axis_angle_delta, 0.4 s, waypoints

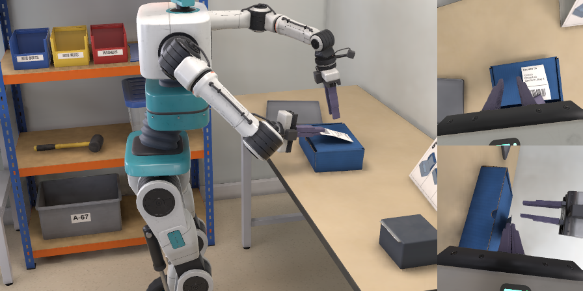R 506 3 106, 91 37 -19, 17 7 98, 0. L 574 81 138, 20 0 -98, 1 -100 0, 36. Base. Camera 26 -1814 857, 7 92 -40, 100 -9 -2

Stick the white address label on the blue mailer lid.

right position: -0.1 -0.1 -1.8; rotation: -0.17 0.82 0.55 0.3; gripper: 0.0
left position: 1.2 -6.4 -2.7; rotation: -0.33 -0.94 0.09 0.3
base: 0.0 0.0 0.0
